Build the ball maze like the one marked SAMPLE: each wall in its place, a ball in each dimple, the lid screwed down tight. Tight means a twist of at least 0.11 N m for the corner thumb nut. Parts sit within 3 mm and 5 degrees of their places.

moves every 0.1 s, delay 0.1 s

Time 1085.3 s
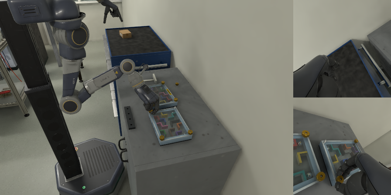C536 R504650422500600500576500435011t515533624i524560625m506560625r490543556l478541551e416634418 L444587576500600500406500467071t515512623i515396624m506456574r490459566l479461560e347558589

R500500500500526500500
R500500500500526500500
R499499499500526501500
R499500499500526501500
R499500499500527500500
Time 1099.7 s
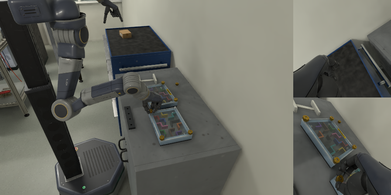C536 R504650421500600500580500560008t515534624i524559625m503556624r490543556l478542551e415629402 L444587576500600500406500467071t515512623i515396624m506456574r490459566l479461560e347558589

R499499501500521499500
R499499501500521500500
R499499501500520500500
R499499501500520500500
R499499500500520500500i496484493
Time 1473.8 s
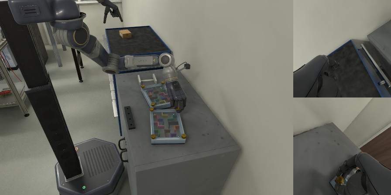C536 R537650425500600500539500408014t515530624i524558626m506560625r490541566l479539560e453615473 L444587576500600500406500467071t515512623i515396624m506456574r490459566l479461560e347559589

Rt502523492i498491495m499489495l501500497
R499499499t502521493r500500497
Ri498490497r500500497l501501497
hold
Rr500500497l500500498
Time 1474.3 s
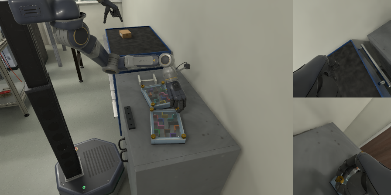C536 R537650425500600500539500408011t514533624i524558625m506560625r490541561l479540555e453615473 L444587576500600500406500467071t515512623i515396624m506456574r490459566l479461560e347559589

Ri498490496r500500497l500500498
hold
Rt503520493r500501497l500501498
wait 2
Rm500490496r500501499l500501499
hold
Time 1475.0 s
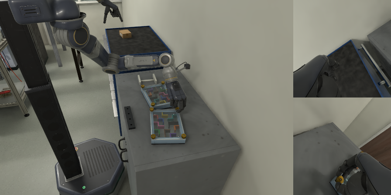C536 R537650425500600500539500408011t515533624i524558625m506559625r490542557l479541552e453615473 L444587576500600500406500467071t515512623i515396624m506456574r490459566l479461560e347559589

hold
R499499498500504500500r499501499l500501499
R499499498500509500500
R499499499500515500500
R499499499501520500500
R499499498501519500500
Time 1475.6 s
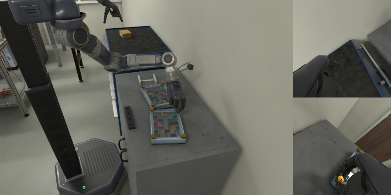C536 R537650425500600500523500403011t514533624i524558625m507560625r490543556l478542551e455613474 L444587576500600500406500467071t515512623i515396624m506456574r490459566l479461560e347559589

R499499498500514500500
R499499498500508500500t505522492m499488495
R498499498500503500500t506524491i497490496m499487494
Rt506527489i497488495m499485493
Rt506528488
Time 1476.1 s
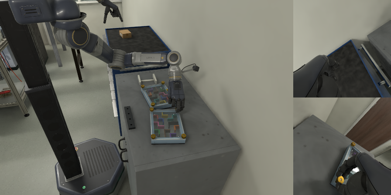C536 R537650425500600500505500400010t514533624i524556625m507560625r490543556l478542551e460610474 L444587576500600500406500467071t515512623i515396624m506456574r490459566l479461560e347559589

hold
Rt506528488m499485492
hold
R499499498t505522492i497491497m499488495
Rt501508498i499497499m499496499
Rt500499500i500501500m500501500
Rt500498500i500502500m500502500
Rt500497500i500503500m500503500
Rt501497500i500504500m500504500
Rt501494500i500509500m500506500r500500503l500498503
